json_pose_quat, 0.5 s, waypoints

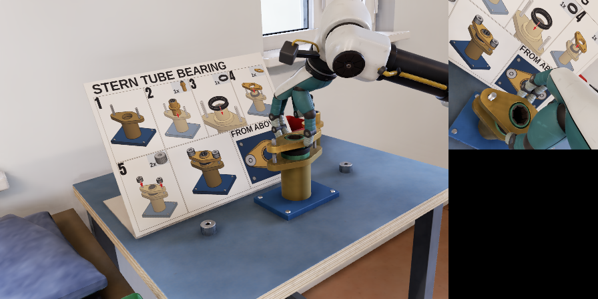R 376 -375 136, 0 1 -100, 71 -70 -1, 52, tips 15 12 125, 24 79 125, 6 79 125, -10 41 57, -22 42 51. Base. Camera 340 350 383, 22 -91 -34, -98 -20 -9
{"arm": {"position": [0.376, -0.375, 0.136], "rotation": [0.004, -0.922, -0.387, 0.000], "gripper": 0.052, "thumb": [0.015, 0.012, 0.125], "index": [0.024, 0.079, 0.125], "middle": [0.006, 0.079, 0.125], "ring": [-0.010, 0.041, 0.057], "little": [-0.022, 0.042, 0.051]}, "base": [0.000, 0.000, 0.000]}

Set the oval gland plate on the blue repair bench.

{"arm": {"position": [0.376, -0.375, 0.149], "rotation": [0.004, -0.922, -0.388, 0.000], "gripper": 0.037, "thumb": [0.017, 0.039, 0.120], "index": [0.023, 0.066, 0.123], "middle": [0.006, 0.065, 0.121], "ring": [-0.010, 0.042, 0.056], "little": [-0.021, 0.041, 0.052]}}
